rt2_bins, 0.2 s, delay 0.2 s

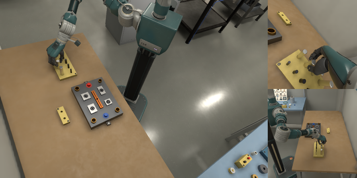R 349 -450 74, 0 1 -100, 96 -28 0, 18, tips 15 30 125, 24 63 126, 7 64 126, -10 40 66, -22 39 60. Base. Camera 934 80 980, -58 -4 -81, -37 91 21

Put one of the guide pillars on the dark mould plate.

0 128 128 128 128 128 128 255 128 129 127 128 127 128 128 129 127 128 128 128 128 128 128 128 128 128
